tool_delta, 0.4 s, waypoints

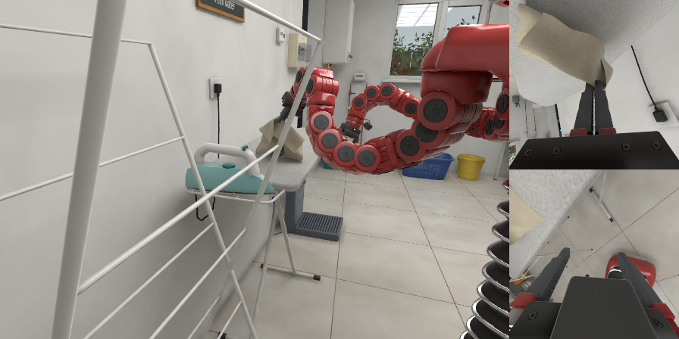R 353 345 1339, -37 90 -23, 83 43 36, 80. L 105 182 1278, -32 66 68, -95 -21 -24, 2. Camera 1228, 0 29 96, 100 -1 0

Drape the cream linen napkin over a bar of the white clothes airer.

R500500500 L578487409519493539498
